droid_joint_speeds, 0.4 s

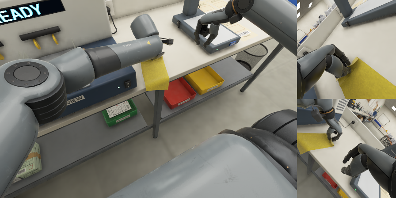R joints -25 78 35 118 87 -67 0, 468 -468 916, -1 0 -100, 97 26 -1, 4, tips 17 32 124, 25 61 125, 6 44 75, -13 40 67. L joints 95 -8 -92 49 68 -46 55, 593 -310 819, 2 -2 -100, -81 58 -3, 6, tips 17 -35 123, 24 -57 124, 6 -58 124, -13 -41 63. Torso joints 531. Head -28 56. Camera 113 -34 1274, 49 -26 -83, -47 -88 0

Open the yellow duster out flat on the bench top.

[0.00, 0.00, 0.01, 0.00, 0.01, -0.01, 0.00, 0.96, 0.000, 0.000, 0.000, 0.000, 0.000, 0.000, 0.000, 0.000, 0.000, 0.000, 0.000, 0.000, -0.06, -0.08, 0.11, -0.10, -0.17, -0.10, 0.09, 0.86, 0.000, 0.009, 0.000, 0.001, -0.013, 0.000, 0.000, -0.012, 0.002, 0.000, 0.000, 0.005, -0.004, 0.00, 0.00]
